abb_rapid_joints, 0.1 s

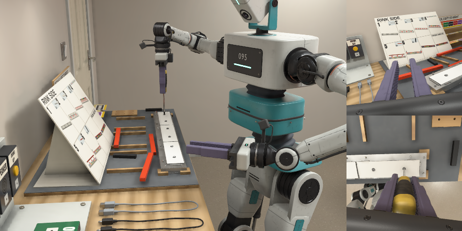R joints 93 100 -73 131 -77 105 64, 267 -411 152, 0 0 -100, -52 -85 0, 29. L joints -1 83 -34 119 -135 -27 16, 465 213 130, 69 -72 0, -72 -69 0, 24. Torso joints 399. Base. Camera 972 1128 531, -42 -86 -28, -90 44 -1
T_ROB_R: MoveAbsJ [93.4,100.3,-73.3,130.8,-76.8,105.4,63.7], vmax, fine, tool0;
T_ROB_R: g_MoveTo 28.8;
T_ROB_L: MoveAbsJ [-1.3,82.6,-34.3,119.4,-134.5,-27.0,16.4], vmax, fine, tool0;
T_ROB_L: g_MoveTo 23.9;
Set_torso [398.6];
Set_base [0.0,0.0,0.0];

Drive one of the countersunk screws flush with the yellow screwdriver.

T_ROB_R: MoveAbsJ [94.6,100.2,-74.9,131.0,-77.2,105.2,37.8], vmax, fine, tool0;
T_ROB_R: g_MoveTo 18.7;
T_ROB_L: MoveAbsJ [-0.9,82.4,-34.7,119.3,-134.7,-27.0,16.4], vmax, fine, tool0;
